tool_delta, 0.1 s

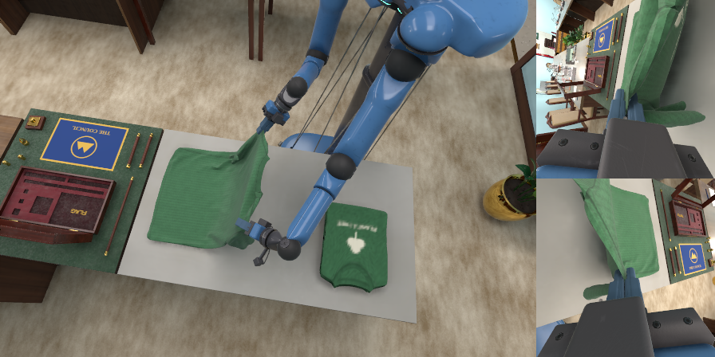R 17 1079 653, -58 70 -42, -80 -59 12, 5. L -51 1094 281, -70 52 48, 56 83 -8, 7. Base. Camera 1396, 4 92 38, 100 -4 0

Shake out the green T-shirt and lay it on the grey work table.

R498496505500500500495 L498505503500500500499 B500500500
